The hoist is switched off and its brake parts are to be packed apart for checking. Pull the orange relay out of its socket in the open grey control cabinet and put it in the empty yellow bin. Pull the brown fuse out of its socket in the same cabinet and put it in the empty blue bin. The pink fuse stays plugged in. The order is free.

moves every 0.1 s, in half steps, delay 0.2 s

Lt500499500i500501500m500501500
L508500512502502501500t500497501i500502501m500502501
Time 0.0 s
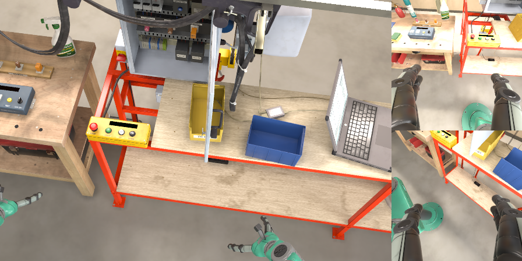C561 R555864353464577553581497559126t500425646i512574647m488574647e538813269 L352864390510568573599501486126t500575645i512426647m488426647e377820284

L522502529504506500500t500491503i500507502m500507502
L539506552509510500500t500495500i500505500m500505500
L552510571512514498500
L562510583514516497500t500500498i500502499m500502499
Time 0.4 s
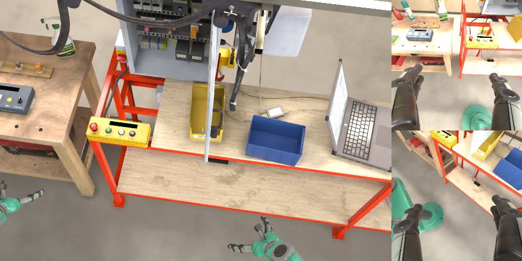C561 R555864353465577553581497559126t500425646i512574647m488574647e538813269 L355864394511566574599501484123t500570647i512430648m488430648e376820285

L567510588516518498500t500498499i500503499m500503499
L565508591516518498500t500492500i500504500m500504500
L567510592516518498500t500496500i500504500m500504500
L568510590516518498500t500492500i500508500m500508500
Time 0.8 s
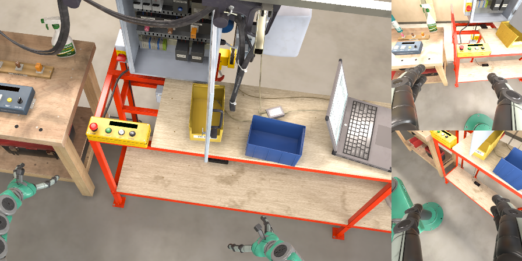C561 R555864353465577553581497559126t500425646i512574647m488574647e538813269 L368866412521559578596503472116t500567646i512434647m488434647e369820294

L568508590516518498500t500498500i500502500m500502500
L567504592513516499500t500493501i500507501m500507501
L569504593511514500500t500501500i500503500m500503500
L570502591511514500500t500495500i500508500m500508500
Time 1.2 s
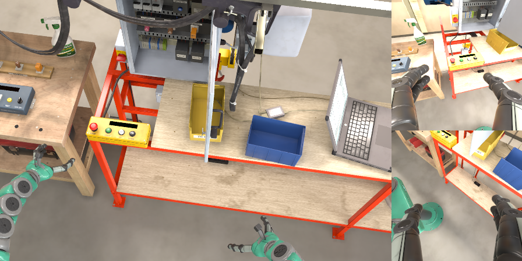C561 R555864353465577553581496559126t500425646i512574647m488574647e538813269 L382867431532552579591505460103t500560646i512440647m488440647e360821310

L572500590510514502500t500492499i500510499m500510499
L570500591508512501500t500491499i500510499m500510499
L570496591507512503500t500492500i500510500m500510500
L570494591505512504500t500494500i500505500m500505500
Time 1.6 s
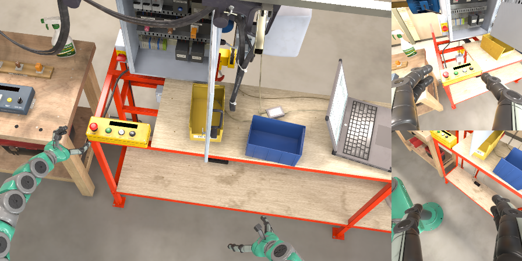C561 R555864353465577553581496559126t500425646i512574647m488574647e538813269 L397868450540548578587508451088t500554646i512449647m488449647e357820332

L571494592503510503500t500494500i500505500m500505500
L571490592503508503500t500493500i500505500m500505500
L572492590502508505500t500492500i500505500m500505500
L572486590502506505500t500492500i500505500m500505500
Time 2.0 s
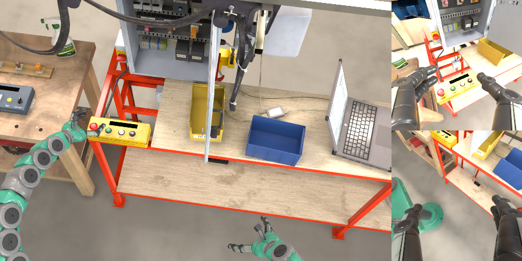C561 R555864353465577553581496559126t500425646i512574647m488574647e538813269 L411866469545548575582511443073t500546646i512456647m488456647e362819354

L573490588501506503500t500496500i500505500m500505500
L573486588t500495500i500505500m500505500
L573486588505500498500t500495500i500505500m500505500
L576488585505498498500t500495500i500505500m500505500
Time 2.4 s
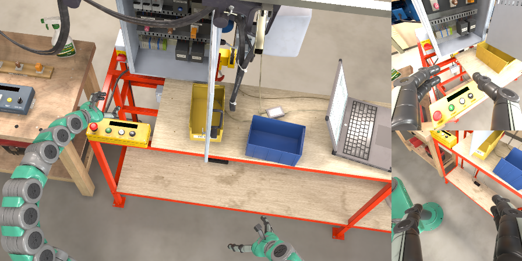C561 R555864353465577553581496559126t500425646i512574647m488574647e538813269 L426864487548551572578513439059t500539646i512462647m488462647e374818374

L575486585507494494500t500495500i500505500m500505500
L576486585508492492500t500499500i500501500m500501500
L578484582510490491500t500491498i500506499m500506499
L575486583511486490500t500497500i500503500m500503500
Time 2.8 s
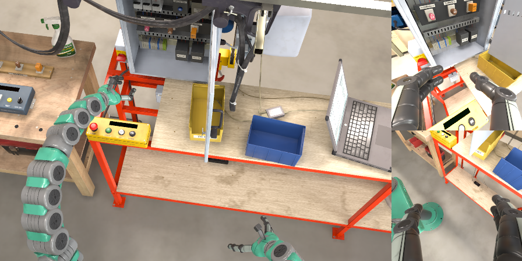C561 R555864353465577553581496559126t500425646i512574647m488574647e538813269 L442860505548548574579513440049t500533646i512467647m488467647e389820391

L579484580513482486500t500494498i500505499m500505499
L578482582514480482500t500490498i500508499m500508499
L579478580514478482500t500501500i500500501m500500501
L577484579512478481500i500500501m500500501
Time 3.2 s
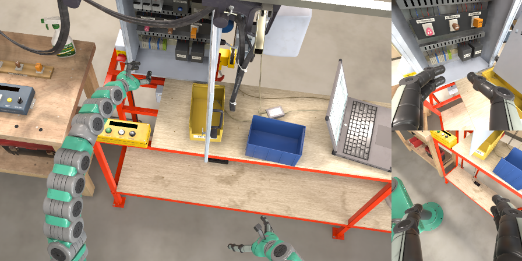C561 R555864353465577553581496559126t500425646i512574647m488574647e538813269 L458857522544540581585510449039t500528645i512471646m488471646e407826404

L575484574514480482500
L563488560513484484500t500503501i500499500m500499500
L549490543510488487500
L528494525
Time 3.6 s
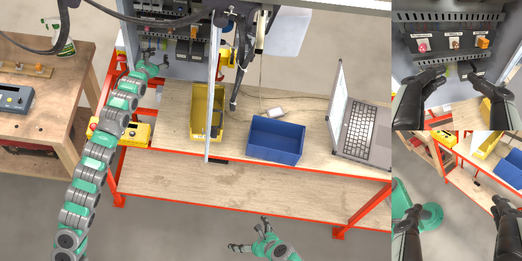C561 R555864353465577553581496559126t500425646i512574647m488574647e538813269 L474853538535529589593503462039t500529645i512473647m488473647e426836415

L511500516504498495500
hold
L499498502
hold
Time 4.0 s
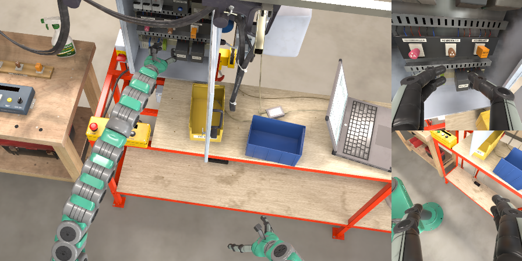C561 R555864353465577553581496559126t500425646i512574647m488574647e538813269 L479852543533525591594500466040t500529645i512472647m488472647e431844422

hold
L502500512507498499500t500499500i500501500m500501500
L503500523515496496500
L504500532523494492500t500496499i500503499m500503499
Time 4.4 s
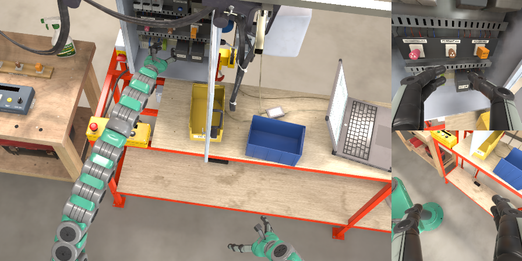C561 R555864353464577553581497559126t500425646i512574647m488574647e538813269 L479851543533524591594500466040t500529645i512472647m488472647e431844422

L506496535527496492500t500499500i500501500m500501500
L510502537527498492500t500498500i500502500m500502500
L511506535525498493500t500501500i500500501m500500501
L510504533523498492500t500500501e486602553
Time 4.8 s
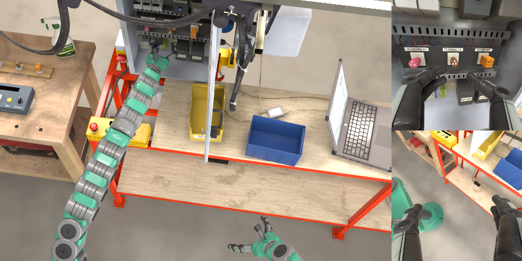C561 R555864353465577553581496559126t500425646i512574647m488574647e538813269 L480851550530508595595501470036t500527645i512474646m488474646e433851425

L508498532524498491500t500501500e489608556
L506500535521498492500e498608560
L500502539520498494500e510602559
R500500500 L503500538518498495500i500500499m500500499e522582549
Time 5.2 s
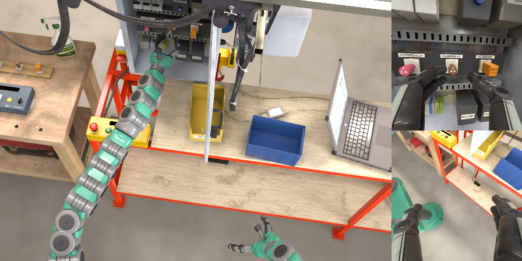C561 R555864353465577554581496559126t500425646i512574647m488574647e538813268 L483851556529492595596500471037t500528646i512474647m488474647e432868435

L505504535515500496500t500499500
L506508522
hold
R500500500 L502500501
